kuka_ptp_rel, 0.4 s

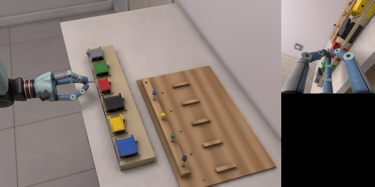R joints -82 63 99 -98 94 -15, 269 486 74, 100 -2 -3, -2 6 -100, 8, tips 0 -12 146, 10 6 146, -11 6 146. Torso joints 280. Base. Camera 280 -265 794, 16 67 -73, 97 -23 0

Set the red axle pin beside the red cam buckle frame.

PTP_REL {A1 -0.34, A2 3.18, A3 0.06, A4 -4.23, A5 0.68, A6 0.18}
GRIP(0.0)
